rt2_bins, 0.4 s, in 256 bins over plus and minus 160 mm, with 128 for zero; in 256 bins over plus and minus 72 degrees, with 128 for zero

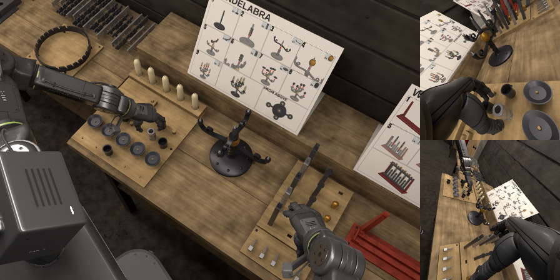R 472 -225 324, 0 0 -100, 44 90 0, 81, tips 13 -10 103, 18 89 104, 3 89 105, -11 90 102, -24 88 86. L 411 325 66, 0 0 -100, -90 44 0, 46, tips 13 -10 104, 20 -68 106, 5 -69 105, -9 -34 55, -18 -33 50. Base. Camera 188 -290 1190, 28 37 -89, 80 -59 1

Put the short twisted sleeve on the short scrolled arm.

0 128 128 128 128 128 128 0 128 128 128 128 128 128 128 128 128 128 128 128 128 128 128 128 128 117 128 128 128 111 128 128 128 128 128 128 128 128 128 128 128 128 128 128 128 128 128 128
